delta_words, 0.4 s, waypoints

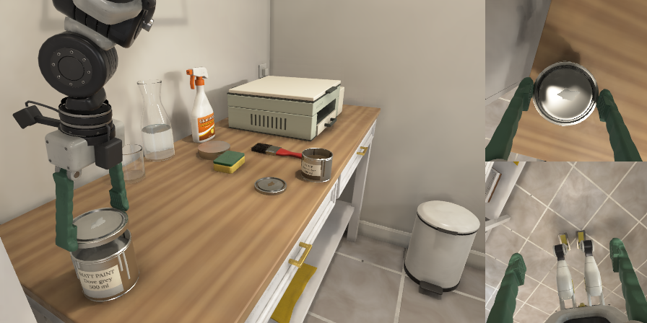R 529 49 480, 0 100 0, 97 0 25, 124. L -244 285 414, -18 98 7, 36 0 93, 96. Camera 415, -1 42 91, 100 3 0

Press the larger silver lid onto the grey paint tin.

R right 0 L right 1 down 28 tipaway 0 close 14
